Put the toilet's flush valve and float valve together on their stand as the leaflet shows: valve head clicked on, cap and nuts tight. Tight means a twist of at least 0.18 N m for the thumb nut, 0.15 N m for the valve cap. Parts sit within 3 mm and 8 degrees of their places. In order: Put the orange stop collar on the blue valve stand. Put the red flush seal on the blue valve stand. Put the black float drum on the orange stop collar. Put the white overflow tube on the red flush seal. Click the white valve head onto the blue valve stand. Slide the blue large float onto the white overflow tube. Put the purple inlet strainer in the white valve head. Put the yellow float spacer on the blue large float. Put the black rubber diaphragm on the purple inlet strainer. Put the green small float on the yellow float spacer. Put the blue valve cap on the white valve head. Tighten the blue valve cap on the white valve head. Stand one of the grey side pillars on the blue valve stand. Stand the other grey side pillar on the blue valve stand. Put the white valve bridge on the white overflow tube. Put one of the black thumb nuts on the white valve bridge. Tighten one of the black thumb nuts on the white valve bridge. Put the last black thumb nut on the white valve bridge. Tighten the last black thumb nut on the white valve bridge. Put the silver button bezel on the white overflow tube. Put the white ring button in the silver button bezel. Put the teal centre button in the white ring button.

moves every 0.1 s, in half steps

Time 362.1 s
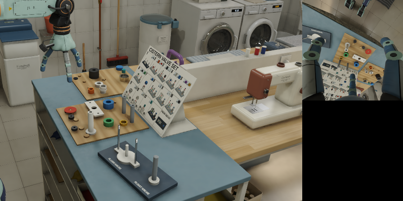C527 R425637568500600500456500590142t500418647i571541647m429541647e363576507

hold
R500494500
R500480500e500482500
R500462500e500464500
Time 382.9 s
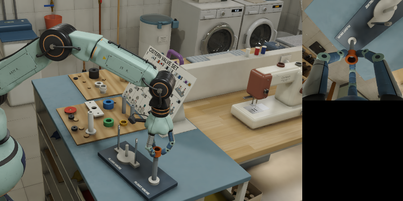C527 R516679504500600499555501583024t500478646i516509645m482510646e434593523

R500510500
R500510500
R500512500t499515493i487491493
R500512500
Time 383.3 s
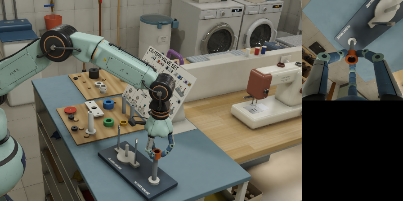C527 R516681504500600499555501583024t500478646i516509645m482510646e435593523

R500512500
R500512500
hold
hold
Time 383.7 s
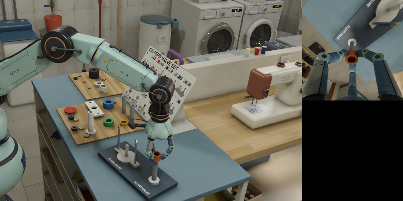C527 R516683504500600499555501583024t500478646i516509646m482510646e435594523

hold
R500504500
R500508500
R500514500
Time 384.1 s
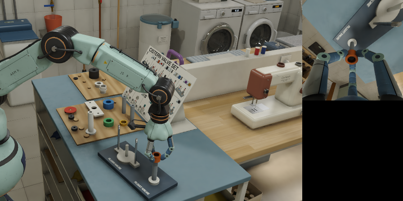C527 R516684504500600499555501583024t500478646i516509646m482510646e435594523

R500520502
R500528502
R500534500t499515493i487493493m517488490
R500538500
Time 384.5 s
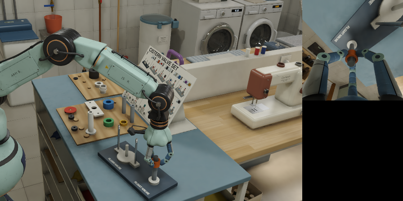C527 R515690505500600499555501583024t500478646i516509646m482510646e437596522

R500538500
R500538498
R500536498
R500532500
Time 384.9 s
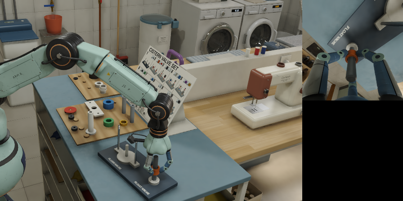C527 R516698504500600499555501583024t500478646i516509646m482510646e439599522

R500528500
R500524500
R500518498
R500510498
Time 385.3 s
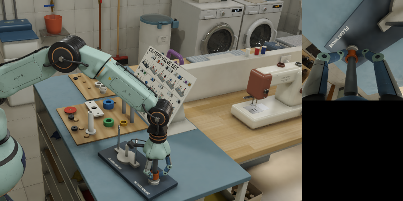C527 R516704504500600499555501583024t500478646i516509646m482510646e440601522

R500506498t499512495i490494496m513490493
R500504500t500504499i497498499m505496498
Rt500499500i501500500m499500500
Rt500497500i502501500m497501500
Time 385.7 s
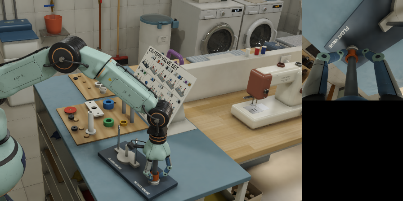C527 R516704504500600499555501583027t500477646i517509646m481511646e441602522

Rt500495500i504502500m496502500
Rt500490500i511507500m491505500
Rt500493500i509506500m493504500
Rt500497500
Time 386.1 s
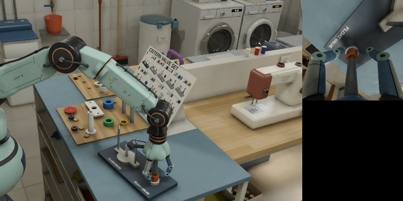C527 R516704504500600499555501583045t500468646i525514646m474515646e441602522

hold
hold
R500492500
R500482502t500499500
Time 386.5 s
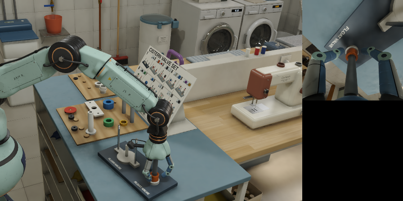C527 R516703504500600499555501583047t500468646i527516646m472516646e440601522

R500468500
R500456500i501501500m499501500
R498440502
R498428502t500499500i501501500
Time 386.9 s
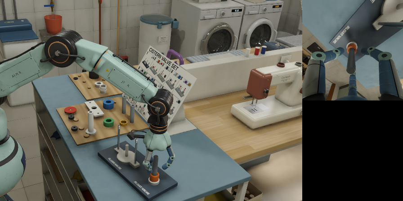C527 R515692505500600499555500583049t500467646i528517646m472517646e438597522

R498418498
R498414500t500498500i502501500m499501500
R487416514
R471426533t500498500m498501500
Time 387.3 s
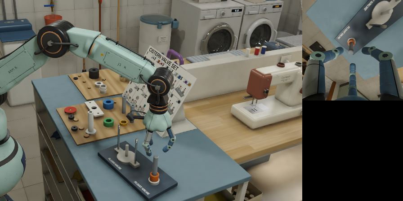C527 R513674506500600499555500583053t500465646i530518646m471517646e432590524

R456456555
R445486569t500498500i502501500m498501500
R436500573
R433502572m498501500
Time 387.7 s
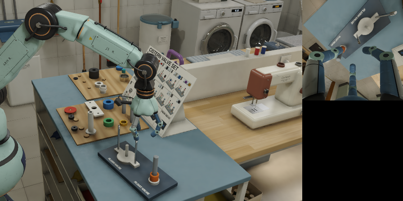C527 R501671521500600499555501583057t500463646i531518646m469518647e422579531

R435502571
R439502569t500498500i502501500m498501500
R439502569
R440500567t500498500i502501500
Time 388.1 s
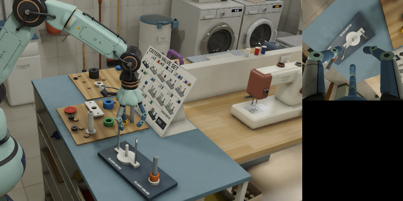C527 R488671537500600499555501583060t500462646i533519646m467519647e411571537

R437500569m499500500
R435500571t500498500i502501500m498501500
R436500573t500499500
R438502573t500498500m498501500
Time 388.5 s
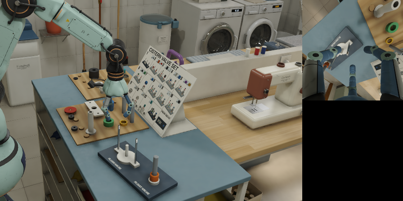C527 R474671553500600499555501583064t500460646i535520646m465520647e400566542

R440502574
R441500572t500498500i502501500m498501500
R439500571
R435502573t500498500i502501500m498501500
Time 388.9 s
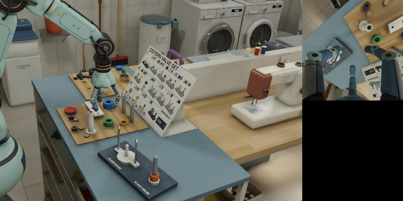C527 R461671569500600499555501583067t500458646i536521646m464521646e392563545

R437504571
R438506573t500498500i502501500
R436508575m499501500
R437508571t500498500i502501500m498501500
